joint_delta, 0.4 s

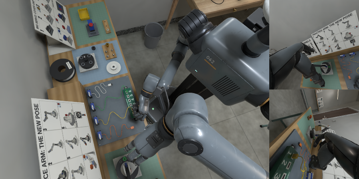R joints -33 12 -28 131 3 -37 -54, 428 -139 102, 63 -21 -75, 48 86 17, 15, tips 17 24 108, 26 68 109, 6 44 74, -13 40 66. L joints 96 48 -59 98 -108 94 -112, 522 -21 462, 0 0 -100, -100 0 0, 96, tips 17 13 122, 29 -106 123, 6 -107 125, -18 -107 121. Torso joints 755. Camera 568 -50 993, -25 -21 -94, -75 66 5

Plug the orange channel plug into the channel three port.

R665522543465632270619499t500500500i500501500m500500500r500500500 L500499499499500500500500
